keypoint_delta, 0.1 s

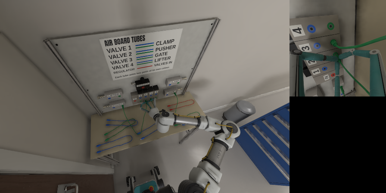R 1 751 511, -40 29 87, -49 74 -47, 6, tips 0 -5 163, 10 4 167, -11 5 168. Base. Head -16 53. Camera 868, 0 80 59, 100 0 0

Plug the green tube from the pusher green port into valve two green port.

R501499503496503498503494504t500502499i497499499m503499499 B500500500 E500500
